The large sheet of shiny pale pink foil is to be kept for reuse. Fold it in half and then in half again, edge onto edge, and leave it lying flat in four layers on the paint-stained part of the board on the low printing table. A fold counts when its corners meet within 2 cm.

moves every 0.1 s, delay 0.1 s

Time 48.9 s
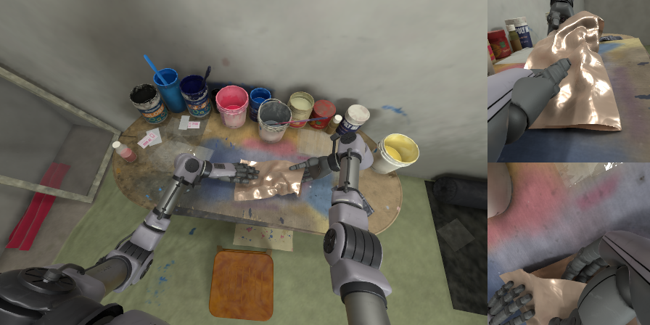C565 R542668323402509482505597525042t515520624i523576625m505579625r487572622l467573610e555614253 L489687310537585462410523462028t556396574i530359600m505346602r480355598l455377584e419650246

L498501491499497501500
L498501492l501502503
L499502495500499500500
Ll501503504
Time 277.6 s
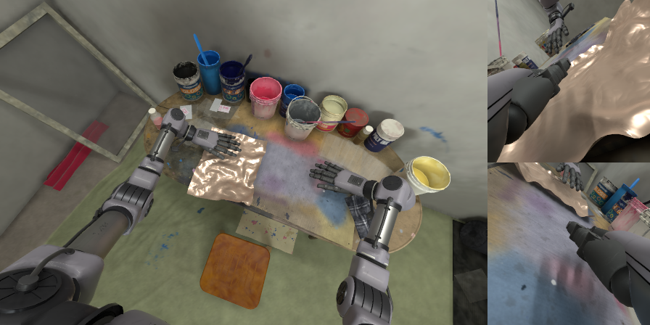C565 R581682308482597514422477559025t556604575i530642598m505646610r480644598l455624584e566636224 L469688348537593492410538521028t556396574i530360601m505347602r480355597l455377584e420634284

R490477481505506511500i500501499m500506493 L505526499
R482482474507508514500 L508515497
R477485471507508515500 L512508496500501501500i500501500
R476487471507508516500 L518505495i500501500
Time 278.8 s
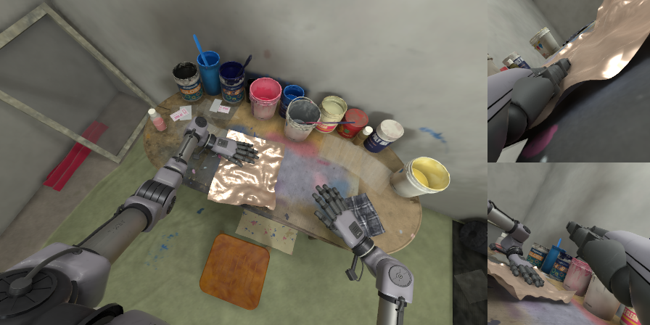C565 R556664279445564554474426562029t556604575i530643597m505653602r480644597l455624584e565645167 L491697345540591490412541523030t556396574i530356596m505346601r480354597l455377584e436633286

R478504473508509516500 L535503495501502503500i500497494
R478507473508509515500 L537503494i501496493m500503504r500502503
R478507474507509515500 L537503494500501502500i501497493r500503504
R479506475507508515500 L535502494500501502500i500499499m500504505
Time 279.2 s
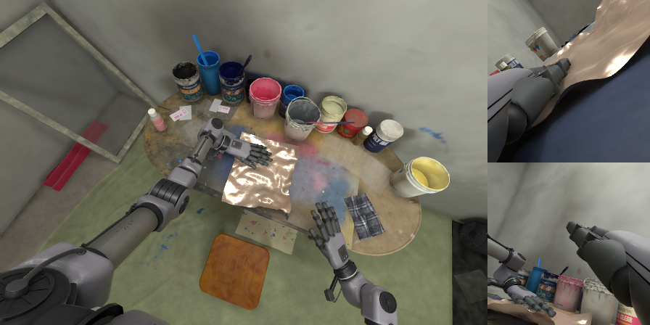C565 R546665269442544568500416554029t556604575i530643597m505653602r480644597l455624584e558642151 L505697343539591489412541525032t556396574i531354593m505345600r480354596l455377584e445632286

R481506478506507513500 L531502494i500502502m500505506
R486504484505505509500 L523502496500501502500i499505506m500505506r501504504
L512503497m500505506r501504504
Lr501504505
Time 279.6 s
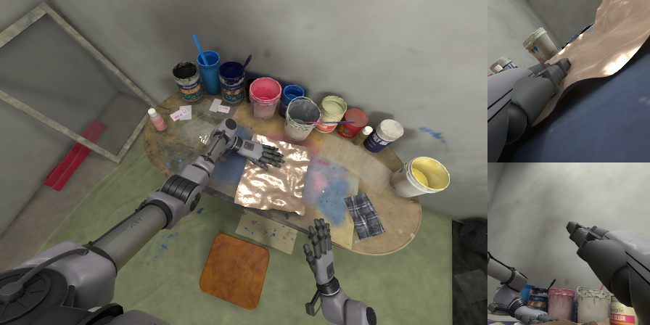C565 R539666261443529577518413546029t556604575i530643597m505653602r480644597l455624584e549641144 L516697341540591488413541526030t556396574i530356595m505346601r480355597l455377584e454629287

hold
Li500501502
L499503499500500503500m500504504
R500500499
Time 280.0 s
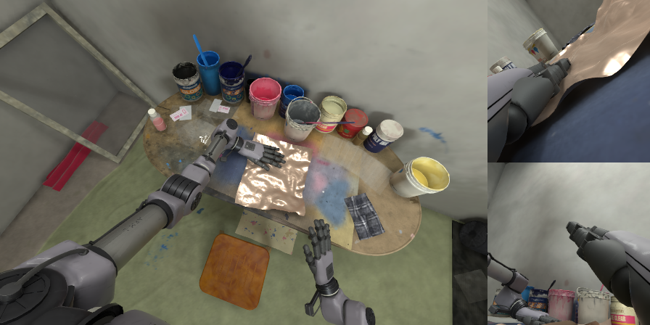C565 R539666261442529577518413546029t556604575i530643597m505653602r480644597l455624584e548641144 L517697341540591489413542526030t556396574i530356596m505346601r480355597l455377584e455628288

R500500498 Li500501502m500505504
Lm500505505
Li500502502r501504504
Lm500506506
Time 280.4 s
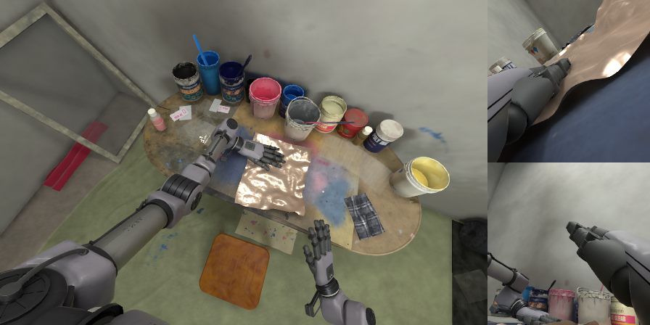C565 R539666261442529576518413546029t556604575i530643597m505653602r480644597l455624584e548641144 L517697341540591489413541527030t556396574i530356596m505347601r480355598l455377584e455628288

hold
Lm500506506
Lm500506507
Lr500503503
B499500500
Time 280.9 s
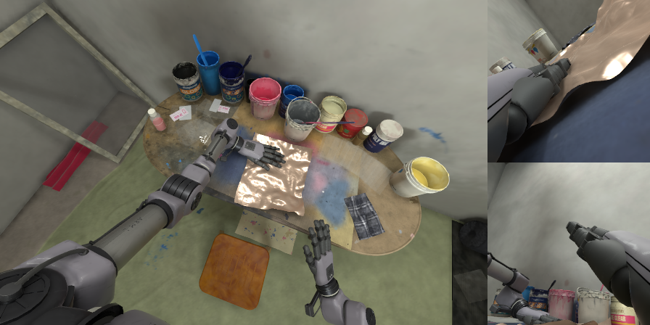C565 R539666261442529576518413546029t556604575i530643597m505653602r480644597l455624584e548641144 L517697341540591489413541527029t556396574i530357597m505347602r480356598l455377584e455628288

Lm500505505 B498501499
B496501498
B495502498
Li500501502m500505506r500502502 B494502498
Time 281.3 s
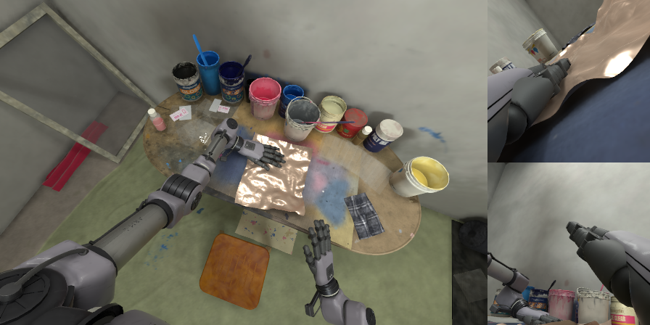C565 R539666261442529576518413546029t556604575i530643597m505653602r480644597l455624584e548641143 L517697341540591489413541526029t556396574i530357597m505347602r480356598l455377584e455628288

B493503497
Lm500505506 B492503496
Li500501500 B491503496
B490503496
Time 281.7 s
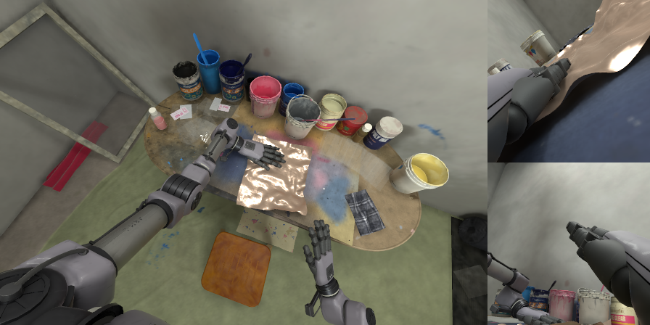C565 R539666261442529576518413546029t556604575i530643597m505653602r480644597l455624584e548641143 L517697341540591489413541526029t556396574i530356597m505347602r480356598l455377584e455628288

Li500500499 B490503496
Li500500499m500505505 B490504495
L498505497i500500499 B490504495
Li500500499 B490504496
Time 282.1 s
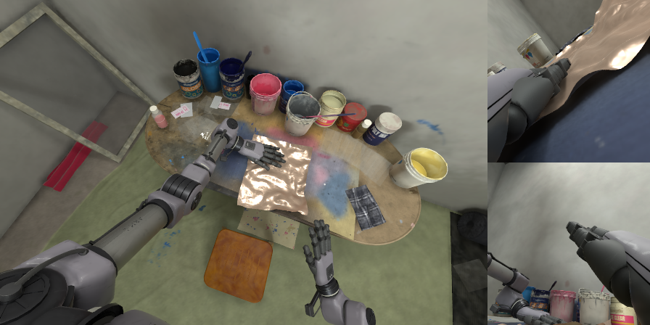C565 R539666261442529576518413546029t556604575i530643597m505653602r480644597l455624584e548641144 L517697341540591488413541526029t556396574i530357597m505347602r480356598l455377584e455628288

Li500500498r500501502 B490503496
Li500500498 B491503496
Li500499496 B492503496
Li500498495 B493502497
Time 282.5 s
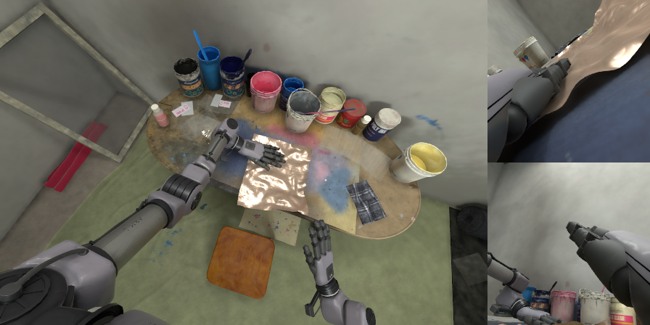C565 R539666261442529576518413546029t556604575i530643597m505653602r480644597l455624584e548641144 L517697341540591488413541526029t556396574i530357597m505347602r480355598l455377584e455628288

Li500497493 B495502498
Li500499499 B496502498
B497501498
Li500500502 B498500499
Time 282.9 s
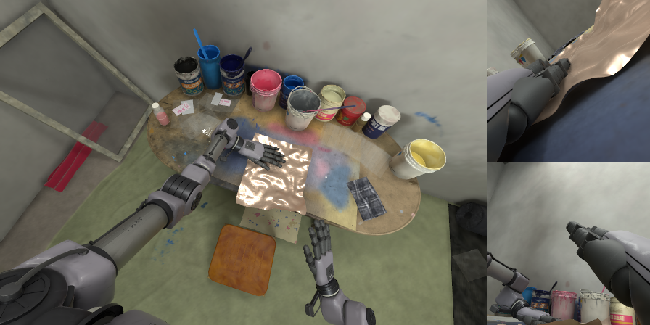C565 R539666261442529576518413546029t556604575i530643597m505653602r480644597l455624584e548641144 L517697341540591489413541526031t556396574i531354591m505346601r480355597l455377584e455628288

Li500502504 B498501499
R501500499 Lr501503502 B493502497
B489504495
Lm500506506 B490503496
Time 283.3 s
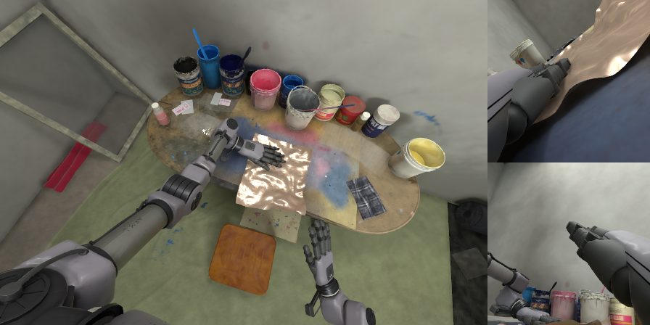C565 R540666261442529576518413546029t556604575i530643597m505653602r480644597l455624584e548641143 L517697341540591489413541526030t556396574i530356596m505346601r480355597l455377584e454628287

hold
Lm500506507
Lr501503504
hold
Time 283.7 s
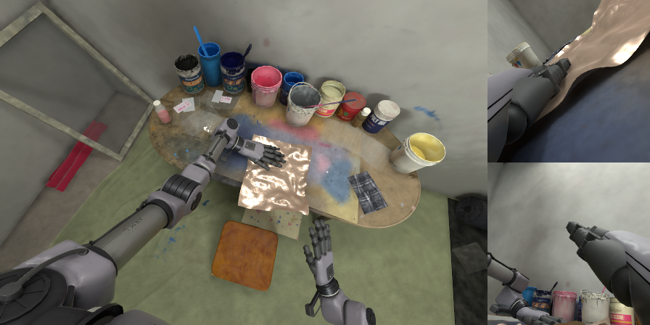C565 R539666261442529576518413547029t556604575i530643597m505653602r480644597l455624584e549640144 L517697341540591488413541526030t556396574i530355596m505346601r480355596l455377584e455628288

Li500502501
hold
hold
Lm500507507
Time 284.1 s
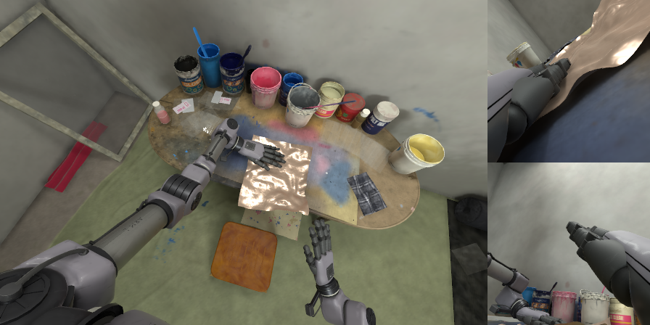C565 R539666261442529576518413546029t556604575i530643597m505653602r480644597l455624584e549641144 L517697341540591489413541526030t556396574i530357596m505346601r480355597l455377584e455628288

Li500501502
hold
L499500499500500500500
hold
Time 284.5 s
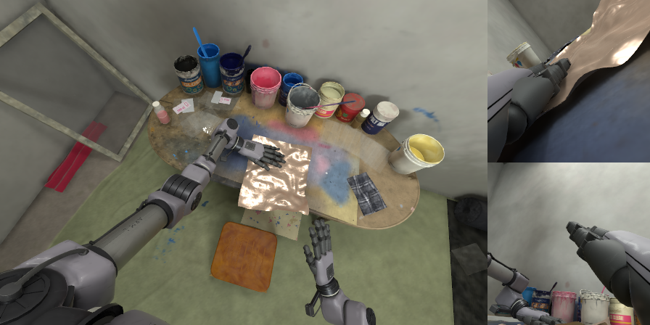C565 R540666261442529576518413546029t556604575i530643597m505653602r480644597l455624584e548641144 L517697341540591489413541526029t556396574i530357596m505346602r480356597l455377584e455628288

hold
Rt504498501i500498503m500499501 Li500499499r500499499
Rt520479513i499489512m500492508r501491509l501496504
Rt520449532i497476521m500478517r505447523l506473518 Lm500504504r500498499
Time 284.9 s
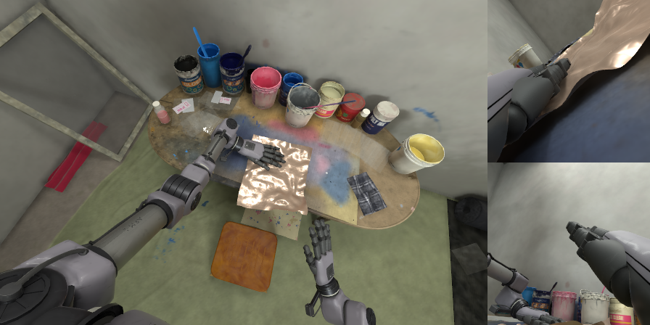C565 R539666261442529576518413546030t556603575i530643597m505653602r480644597l455624584e549640144 L517696341541591488413542526028t556396574i530357598m505348604r480357599l455377584e454628288

Rt497421545i496467523m500463520r508407501l514433512 Lm500503504r500499499
Rt452408539i497476515m500462516r507410462l516423482
Rt442429520i498484508m500475507r504448450l511444459 Lm500503503r500499498
Rt456459503m500489502l504478466 Lr500498497
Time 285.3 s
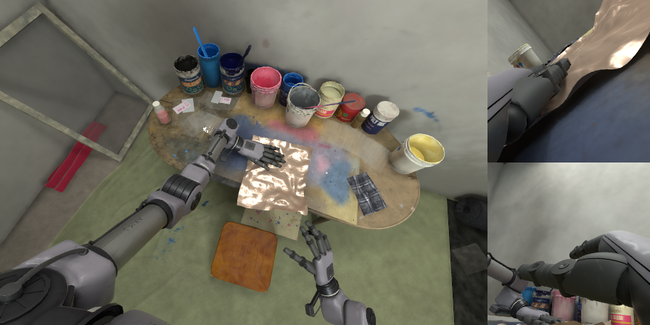C565 R539666261442529576518413546071t561529620i527612622m505618623r488553602l469559597e549640144 L517696341541591488413542526029t556396574i530357597m505348604r480357599l455377584e454628288

Rt481483497r500498491
Rt493494498r500500495l500499495 Lm500502502r500497496
Rl500500496 Lr500497495
Lr500497495
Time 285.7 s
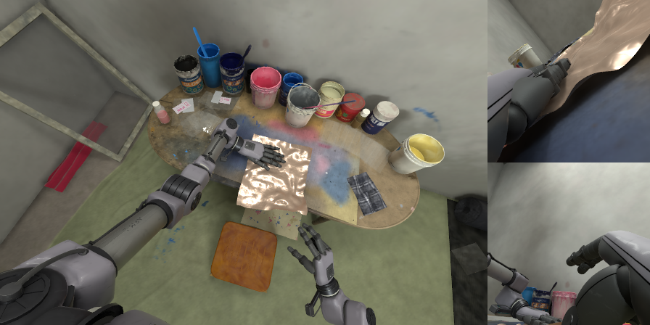C565 R540666261442529576518413546096t517488623i526606624m505607625r489540569l473537563e549640144 L517696341541591488413542526029t556396574i530357597m505348603r480357599l455377584e454628288

Rt499500500r500500499 Lm500502502r500497494
Lm500502502r500498495
Lr500498496
L500501500m500502502r500499498
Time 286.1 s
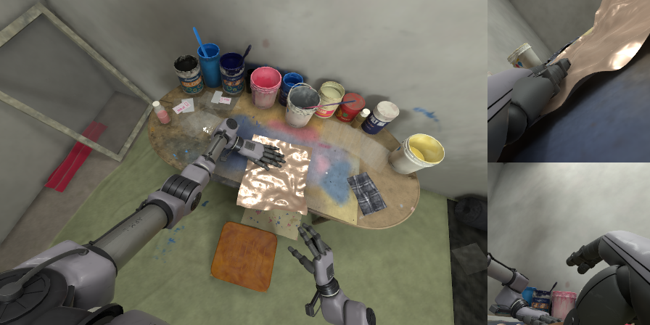C565 R540666261442529576518413546096t515488623i526606624m505607625r489540566l473537560e549640144 L517697341540591488413542526029t556396574i530357597m505347602r480354597l455377584e454628288

Lr500501502
hold
Lm500502503
hold
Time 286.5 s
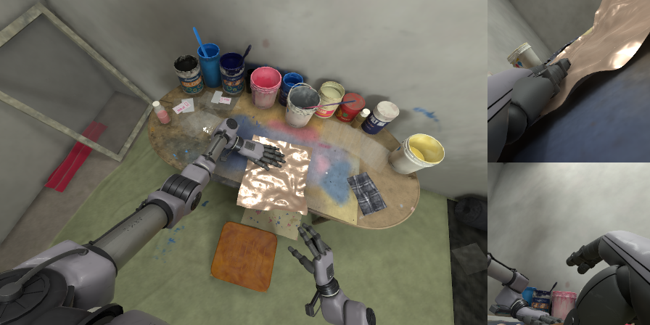C565 R539666261442529576518413546096t515488623i526606624m505607625r489540566l473537560e549640144 L517697341540591488413542526029t556396574i530357597m505347602r480355597l455377584e455628288

hold
hold
Lm500502502
hold
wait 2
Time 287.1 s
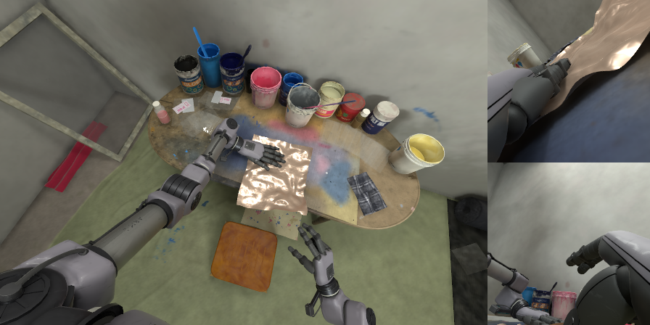C565 R539666261442529576518413546096t515488623i526606624m505607625r489540566l473537560e549640144 L517697341540591488413542526029t556396574i530357597m505347602r480355598l455377584e455628288

R500501500
R500504500e500504500 L500500500e499508496
R500509500e500509500 Le497517492
R500513500e500514500 L500500499e496523491
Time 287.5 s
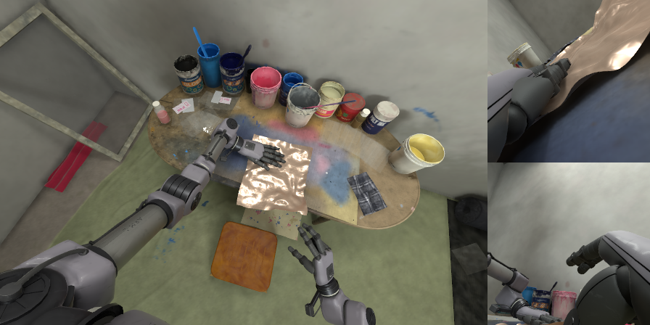C565 R540666261442529576518413546096t515488623i526606624m505607625r489540566l473537560e548641144 L517696341540591489413542526029t556396574i530357597m505347602r480355598l455377584e454629287

R500516499e500516500 Le496525491
R500517499e500518499 Le496525492
R500517500e500518499 Le497524494
R500515500e500515500 Le498520496
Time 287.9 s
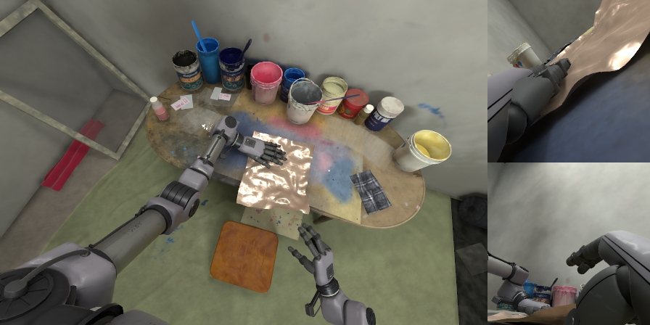C565 R540666261442529576518413546096t515488623i526606624m505607625r489540566l473537560e549641144 L517689341540591489413542526029t556396574i530357597m505347602r480355598l455377584e453632284

R500512500e500512500 L500501500e499514497
R500507500e500507500 Le500508499
hold
hold
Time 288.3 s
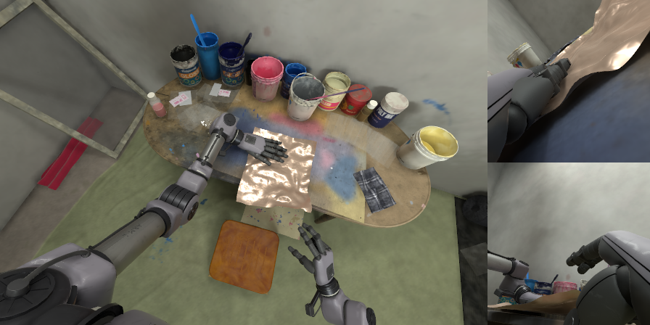C565 R540666261442529576518413546096t515488623i526606624m505607625r489540566l473537560e549640144 L517684341540591489413542526029t556396574i530356597m505347602r480355598l455377584e452634282

hold
hold
L502501499 B500500501
L509501499500501501500 B498502504
L517501498500502501500 B496505509
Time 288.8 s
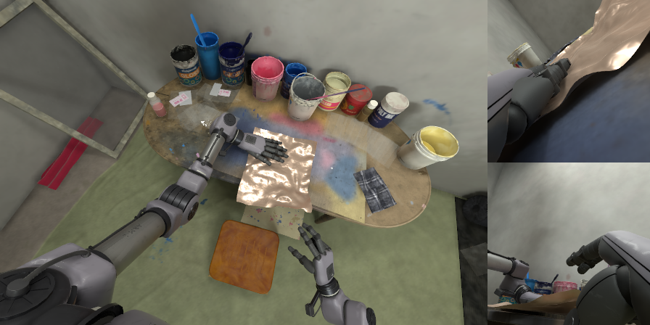C565 R540666261442529576518413546096t515488623i526606624m505607625r489540566l473537560e549640144 L517684341540591488413542527030t556396574i530356597m505346602r480355597l455377584e452634282

L523500498500503500500 B495508514
L525501497500503500500 B494509517
L524500498500503501500 B494509517
L522500497500503501500 B494507515
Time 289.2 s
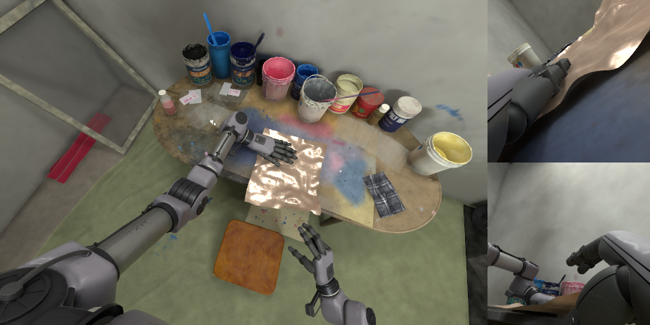C565 R539666261442529576518413546096t515488623i526606624m505607625r489540566l473537560e549641143 L527684340540591486414542530030t556396574i530356597m505346602r480355597l455377584e460629285

L517500497 B496505511
L509501498501501500500
L503501498
hold
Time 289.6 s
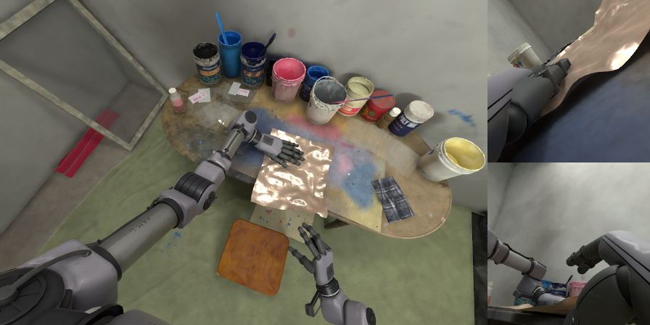C565 R539666261442529576518413546096t515488623i526606624m505607625r489540566l473537560e549640144 L533684339539591486415542532030t556396574i530356597m505347602r480355597l455377584e465624287

L501500500500500501500
hold
hold
L500500500500500500500
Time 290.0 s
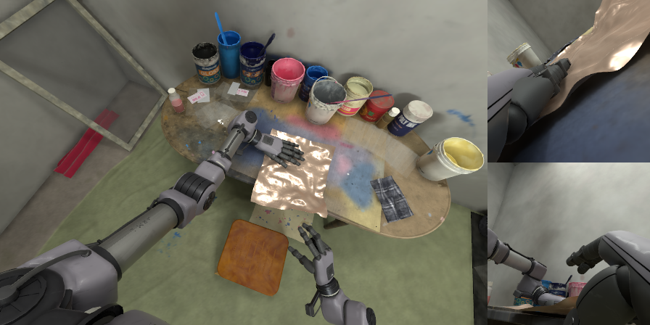C565 R540666261442529576518413546096t515488623i526606624m505607625r489540566l473537560e549640144 L533684339539591486415542532029t556396574i530356597m505347602r480355597l455377584e465624287

L500500500
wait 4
Lm500501501
R500499501t500501500i500499500m500498500
R504494507498502499500t500505501i500496501m500495500
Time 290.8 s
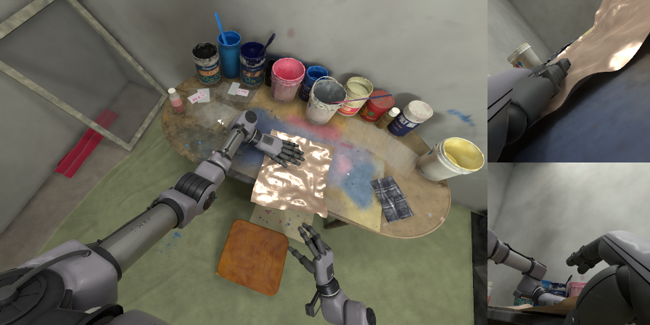C565 R540666261442529576518413546096t515488623i526606624m505607625r489540566l473537560e549641144 L533684339539591486415542532029t556396574i530356597m505347602r480355598l455377584e465624287

R507488514495504497500t500504501i500495501m500495500
R510484518493505496500t500506501i499493501m500495500
R510483519493506497500t500507500m500495500
R510488522494505498500t500506500i500496500m500495500 L499501500500500502500
